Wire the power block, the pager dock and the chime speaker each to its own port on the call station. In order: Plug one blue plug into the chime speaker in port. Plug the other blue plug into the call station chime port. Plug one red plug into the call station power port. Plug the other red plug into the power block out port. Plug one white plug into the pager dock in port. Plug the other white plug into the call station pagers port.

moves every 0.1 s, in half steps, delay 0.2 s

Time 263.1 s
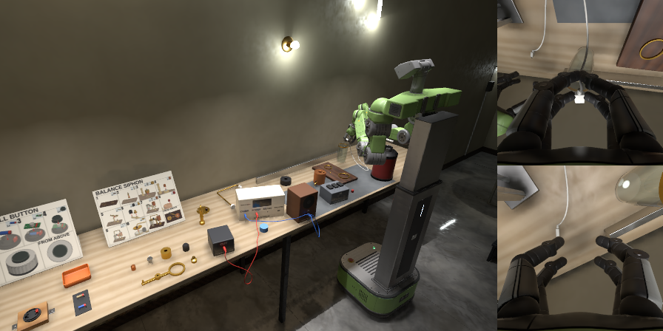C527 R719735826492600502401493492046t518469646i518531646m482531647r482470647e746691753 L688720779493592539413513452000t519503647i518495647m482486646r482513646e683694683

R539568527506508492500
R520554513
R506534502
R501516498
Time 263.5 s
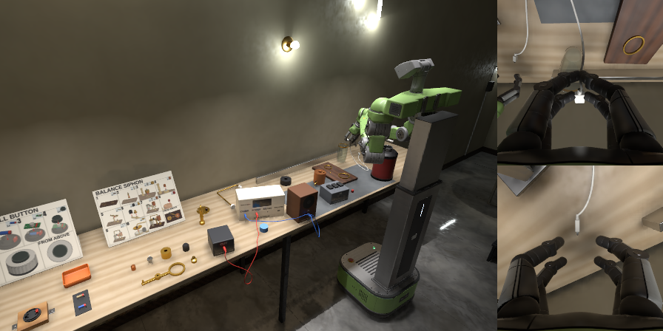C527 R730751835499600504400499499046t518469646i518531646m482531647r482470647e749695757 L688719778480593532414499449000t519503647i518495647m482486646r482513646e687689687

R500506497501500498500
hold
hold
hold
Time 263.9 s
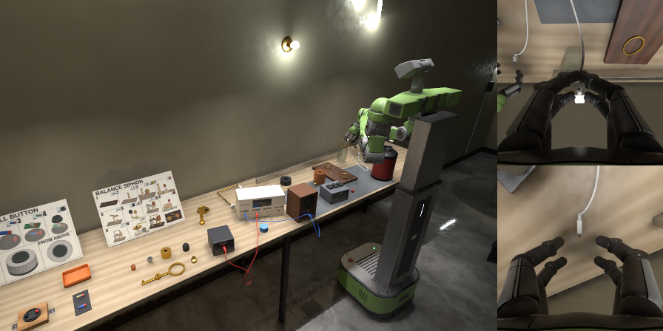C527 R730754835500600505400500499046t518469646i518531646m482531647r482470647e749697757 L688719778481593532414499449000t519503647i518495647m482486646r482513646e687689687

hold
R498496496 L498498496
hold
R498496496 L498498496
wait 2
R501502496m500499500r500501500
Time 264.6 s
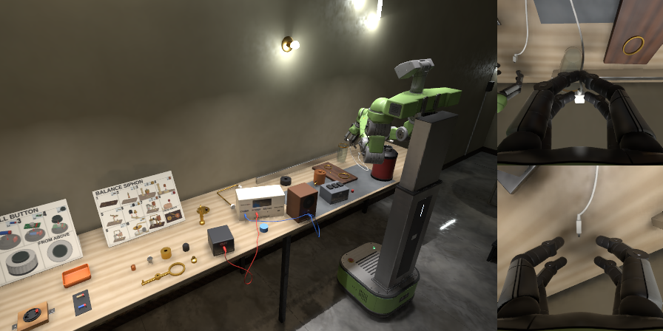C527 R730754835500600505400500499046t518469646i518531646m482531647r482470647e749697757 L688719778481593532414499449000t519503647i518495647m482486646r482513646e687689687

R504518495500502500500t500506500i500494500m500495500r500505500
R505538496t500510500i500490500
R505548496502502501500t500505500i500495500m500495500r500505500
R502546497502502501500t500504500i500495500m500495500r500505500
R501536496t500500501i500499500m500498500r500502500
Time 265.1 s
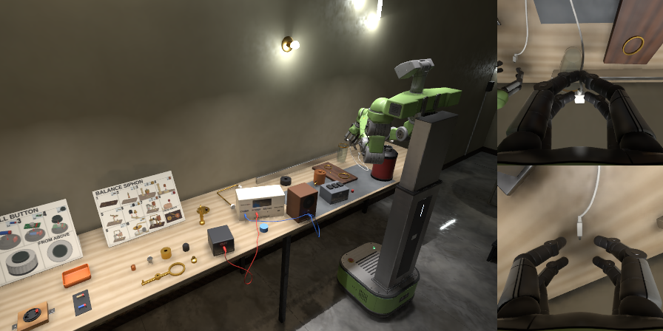C527 R731760835500600504400500500032t518477646i518525646m482526647r482474647e750699757 L688719778481593532414500449000t519503647i518495647m482486646r482513646e686689687

R500526497t500506499i500492498m500493498r500507498
R500514497t500501500i500498500m500498500r500502500
Rt500505499i500495499m500494499r500506499
Rt500498500i500502501m500501501r500499501
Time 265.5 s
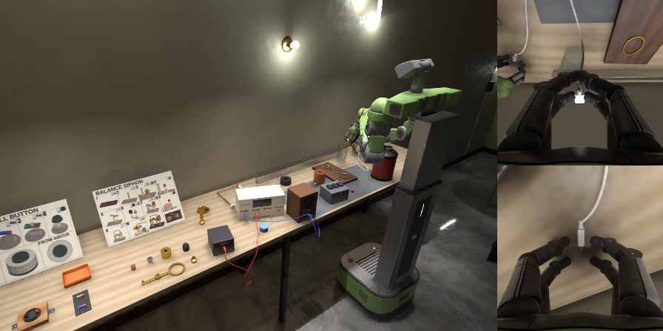C527 R731767835500600505400500501027t518479647i518521646m482522646r482478646e750700757 L688719778481593532414499449000t519503647i518495647m482486646r482513646e686689687

hold
Rt500502501i500499501m500499501r500501501
Ri500496500m500496500r500504500
Rt500505500i500495500m500495500r500505500
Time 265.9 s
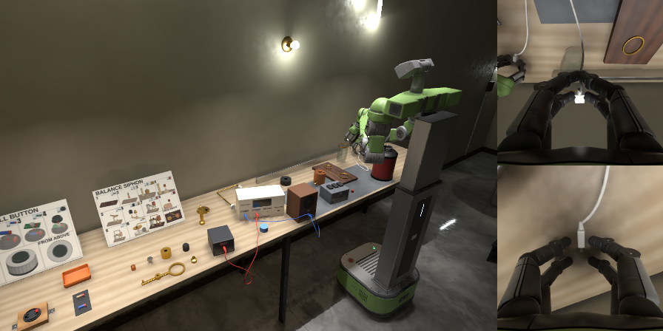C527 R731768835500600505400500501025t518479646i518520646m482520647r482480647e750701757 L688719778481593532414499449000t519503647i518495647m482486646r482513646e686689687

Rt500506500i500495500m500495500r500505500
Rt500506500i500495500m500495500r500505500
Rt500505500i500495500m500495500r500505500
Rt500506500i500495500m500495500r500505500
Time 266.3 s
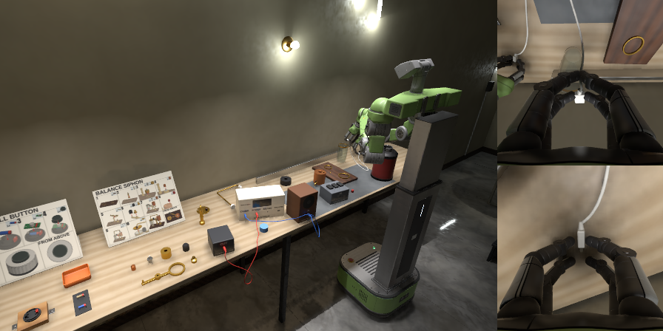C527 R731768835500600505400500501013t518486647i518515647m482515647r482485647e750701757 L688719778481593532414499449000t519503647i518495647m482486646r482513646e686689687

Rt500501500i500499500m500495500r500505500
R500498497m500495500r500505500 L498498496
R500492497i500500499m500495500r500505500 L488496489502500501500
R500480497t500507497i500492497m500494497r500506497 L476494479503500502500
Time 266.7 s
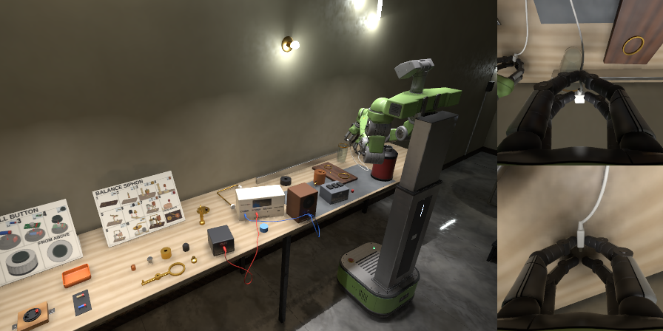C527 R731768835500600505400500501008t518489647i518513647m482509647r482491647e750701757 L688719778481593532414499449000t519503647i518495647m482486646r482513646e686689687

R500458497t500516493i500479491m500483490r500517490 L458488463506500502500e484522468
R499436494t500523488i500468483m500472482r500528482 L440484450506500502500e479530459
R498412493500502500500t500524487i500466480m500471481r500529481e499486502 L428482443506500505500e477532455
R498394496 L423484442506500505500e478532456
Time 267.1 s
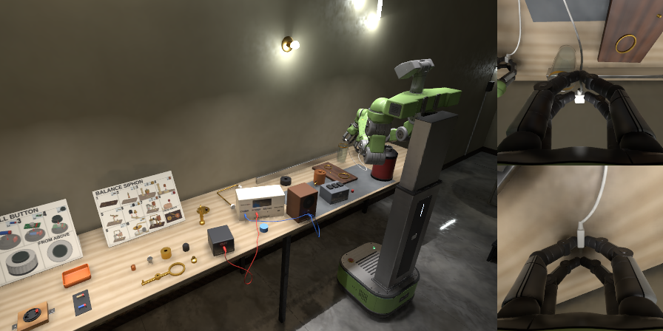C527 R731762835500600505400500501005t518491647i518512646m482505645r482495645e750700756 L682717773480591535414500449000t519503647i518495647m482486646r482513646e685691683

R498382499 L422484444506498505500
R500374500500496500500 L423482446506498505500
R496372495506490499500 L421482445506500505500
R492374487513482500500 L422482444506500505500
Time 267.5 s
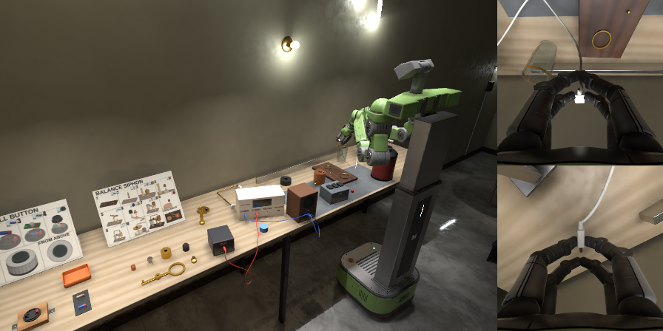C527 R731736835499600506400499501004t518492646i518511646m482505645r482495645e750692758 L664713760477588540414501449000t519503647i518495647m482486646r482513646e679699669

R487380478520472500500 L428482443506498505500
R483390472523466502500 L435484446506498505500
R485418476519472502500 L451488458504500505500
R490448483512480501500 L469494474502500504500
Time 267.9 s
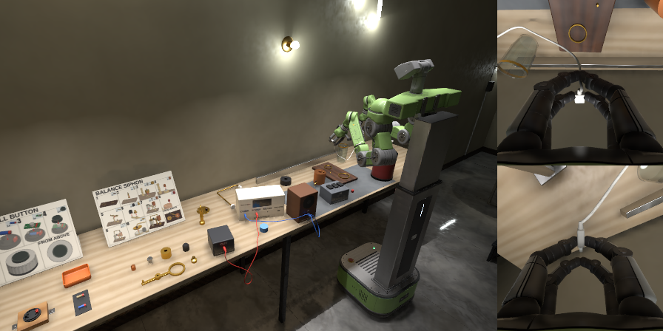C527 R729714832497598518401500485004t518492646i518511646m482505645r482495645e749687755 L650710751475586544414501449000t519503647i518495647m482486646r482513646e677700662

R495476494504490501500 L486498489
Re505470484
Re505472484 L500500500
Re504478485
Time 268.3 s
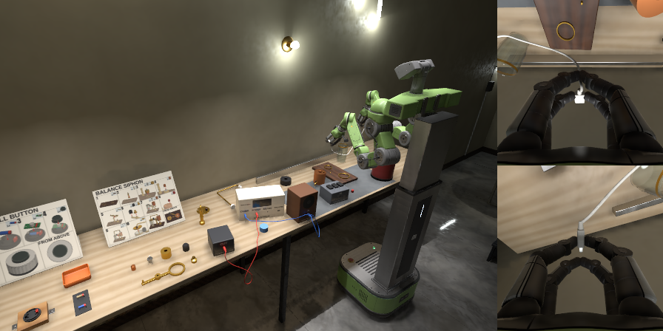C527 R727704829493597525404500474004t518492646i518511646m482505645r482495645e749684751 L644709746473585546414500449000t519503647i518495647m482486646r482513646e677702657

Re505480486
hold
hold
hold
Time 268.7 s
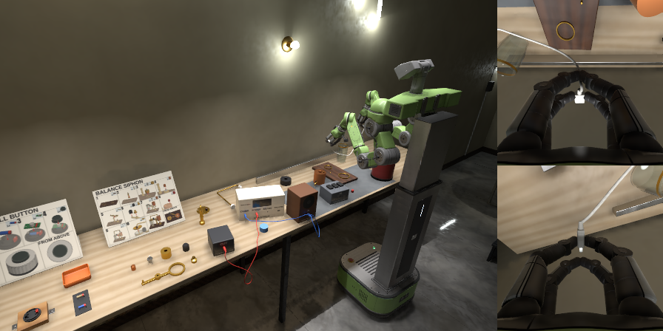C527 R727705830493597524404500474004t518492646i518511646m482505645r482495645e750683750 L644709746473585546414500449000t519503647i518495647m482486646r482513646e677702657

Re502480487
Re502490491
Re504484488
Re503484490 Le499502502
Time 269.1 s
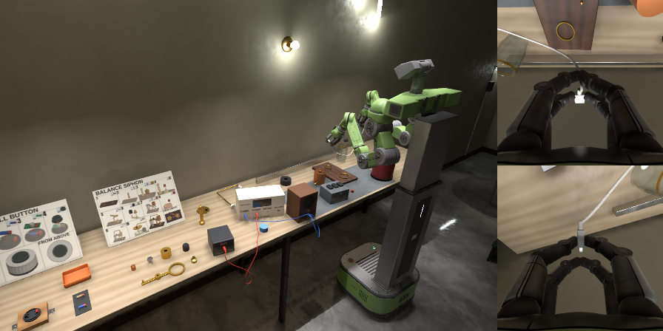C527 R727705830493597524404500474004t518492646i518511646m482505645r482495645e750683750 L644709746473585546414500449000t519503647i518495647m482486646r482513646e677702658

hold
hold
hold
hold
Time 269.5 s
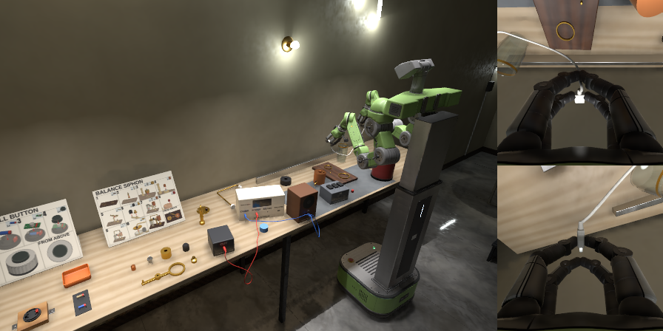C527 R727705830493597525404500474004t518492646i518511646m482505645r482495645e750681749 L644709746473585546414500449000t519503647i518495647m482486646r482513646e677702658

hold
hold
hold
hold
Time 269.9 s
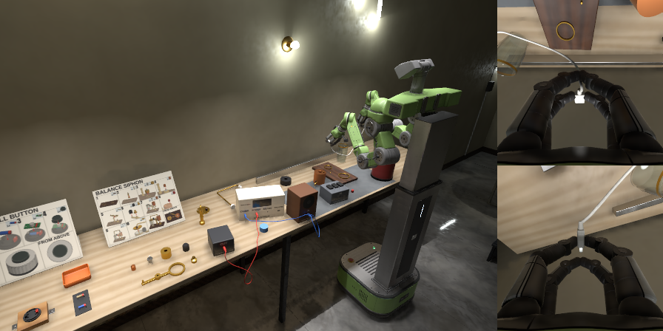C527 R727705830493597525404500474004t518492646i518511646m482505645r482495645e750681749 L644709746473585546414500449000t519503647i518495647m482486646r482513646e677702658

hold
hold
hold
hold
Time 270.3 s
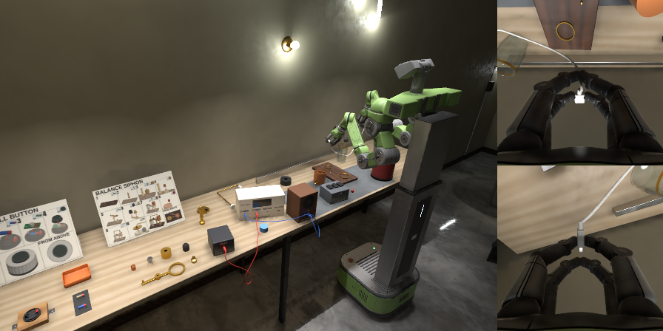C527 R727705830493597525404500474004t518492646i518511646m482505645r482495645e750681749 L644709746473585546414500449000t519503647i518495647m482486646r482513646e677702658

hold
hold
hold
hold
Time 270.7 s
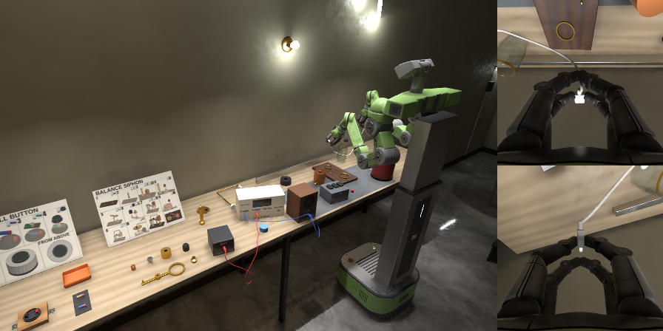C527 R727705830493597525404500474004t518492646i518511646m482505645r482495645e750681749 L644709746473585546414500449000t519503647i518495647m482486646r482513646e677702658

B498502500
B493507500
B485514500
B477521500
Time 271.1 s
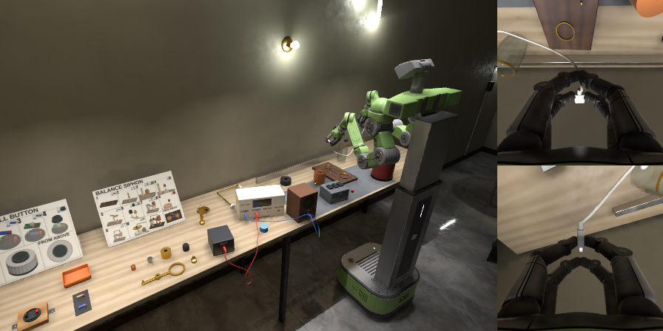C527 R727705829493597524404500474004t518492646i518511646m482505645r482495645e750681747 L644709745473585545414500449000t519503647i518495647m482486646r482513646e677702656

B469528500
B463534500
B457539500
B453543501
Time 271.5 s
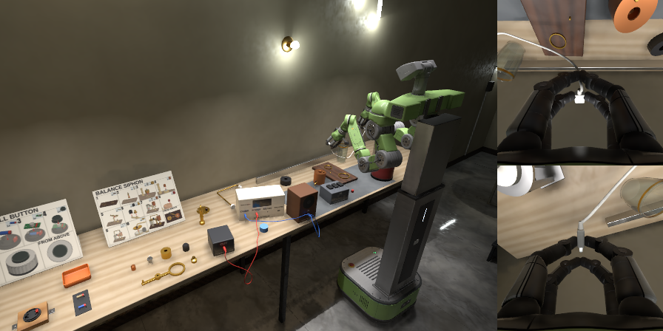C527 R724705815493597524404500474004t518492646i518511646m482505645r482495645e747681736 L641709732473585546414500449000t519503647i518495647m482486646r482513646e674702645

B451545501
B450546500
B450546500
B452545500
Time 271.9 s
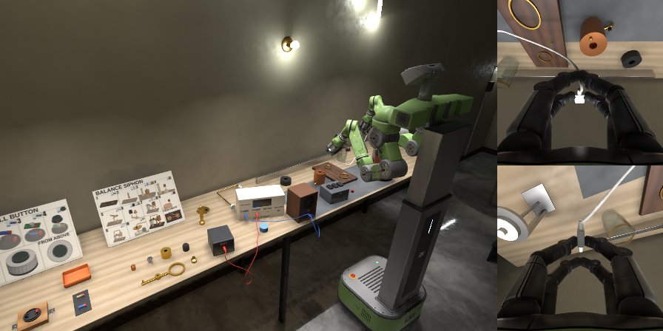C527 R717705785493597525404500474004t518492646i518511646m482505645r482495645e740681704 L634709701473585546414500449000t519503647i518495647m482486646r482513646e667702612

B454543500
B458539500
B463534500
B470528500
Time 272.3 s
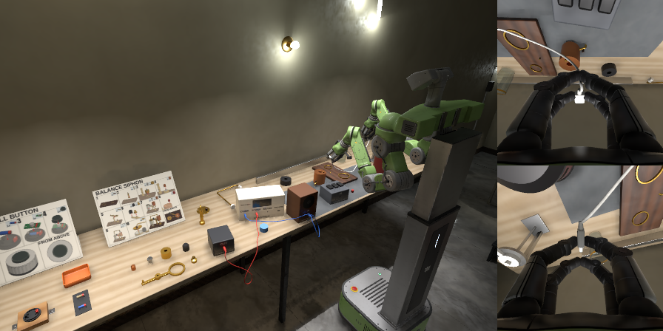C527 R711704758493597525404500474004t518492646i518511646m482505645r482495645e734681678 L628709674473585546414500449000t519503647i518495647m482486646r482513646e662702586

B477521500
B485514500
B493506500
hold
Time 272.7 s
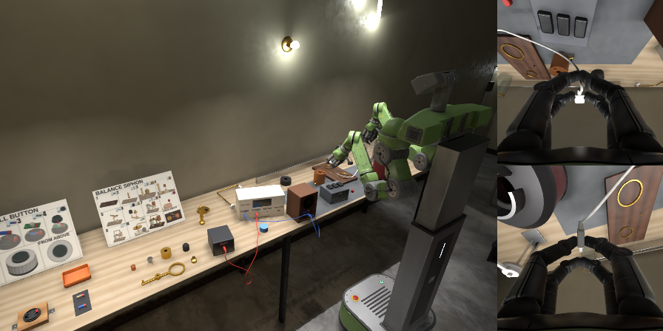C527 R708704744493597525404500474004t518492646i518511646m482505645r482495645e732681666 L625709661473585546414500449000t519503647i518495647m482486646r482513646e659702575

hold
hold
hold
hold
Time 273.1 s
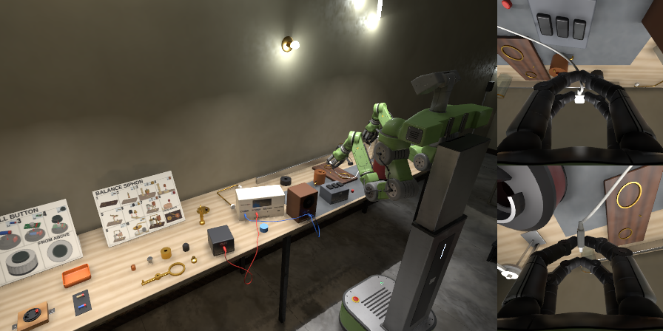C527 R708705745493597524404500474004t518492646i518511646m482505645r482495645e731681664 L625709661473585546414500449000t519503647i518495647m482486646r482513646e659702572

hold
hold
hold
hold
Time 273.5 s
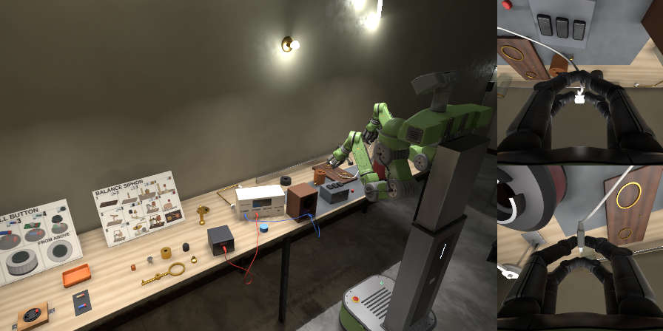C527 R708704744493597525404500474004t518492646i518511646m482505645r482495645e732681663 L625709660473585546414500449000t519503647i518495647m482486646r482513646e659702572

hold
hold
hold
B497501500
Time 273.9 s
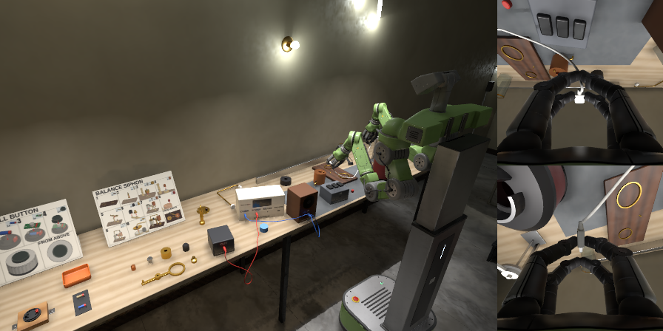C527 R708705744493597525404500473004t518492646i518511646m482505645r482495645e731681663 L625709661473585546414500449000t519503647i518495647m482486646r482513646e659702572

B487504499
B472509498
B460513496
B454515496
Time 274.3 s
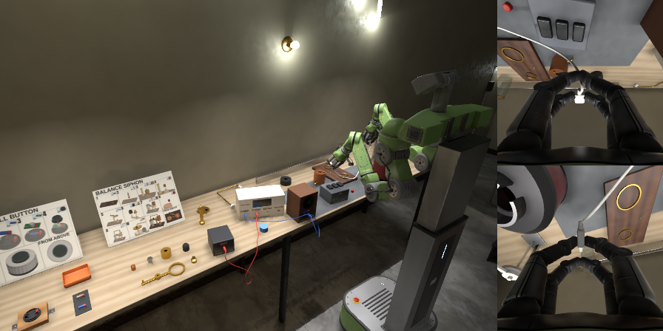C527 R710706741494597524404500474004t518492646i518511646m482505645r482495645e733681658 L627710657473585545414500449000t519503647i518495647m482486646r482513646e660702566

B456514496
B466511497
B482506498
hold
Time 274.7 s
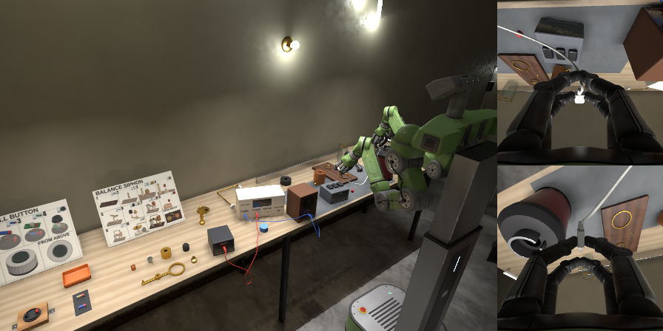C527 R716703720493596526403500475004t518492646i518511646m482505645r482495645e737681642 L632708637473584547413500450000t519503647i518495647m482486646r482513646e663702552

hold
hold
hold
hold
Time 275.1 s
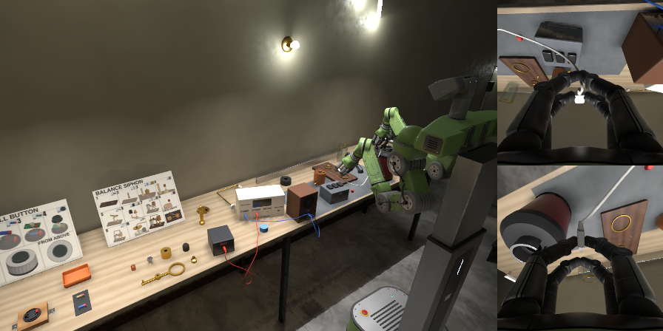C527 R716705720494597524403500475004t518492646i518511646m482505645r482495645e738681639 L632710638474585546413500450000t519503647i518495647m482486646r482513646e664702548

hold
hold
hold
hold
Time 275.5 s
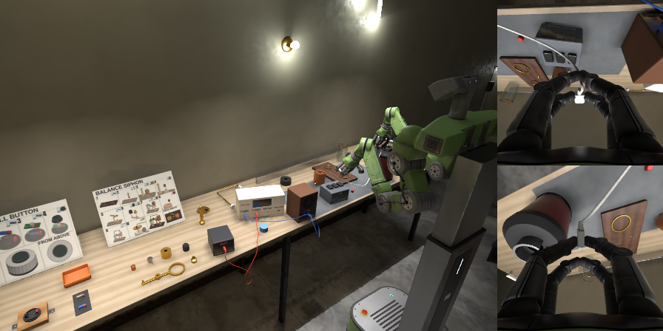C527 R717704718493597525403500475004t518492646i518511646m482505645r482495645e738681638 L633708636473584546413500450000t519503647i518495647m482486646r482513646e664702548

hold
hold
hold
hold
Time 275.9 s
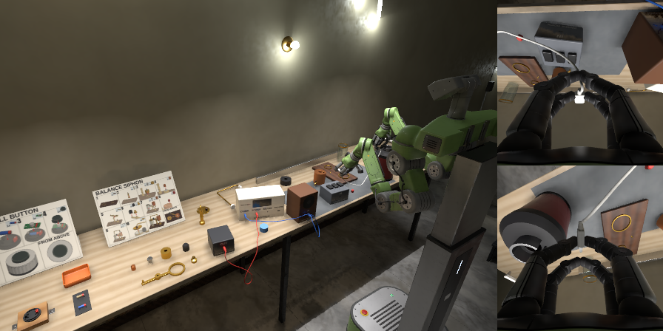C527 R716705720494597524403500475004t518492646i518511646m482505645r482495645e738681638 L632709638474585546413500450000t519503647i518495647m482486646r482513646e664702548

hold
hold
hold
hold
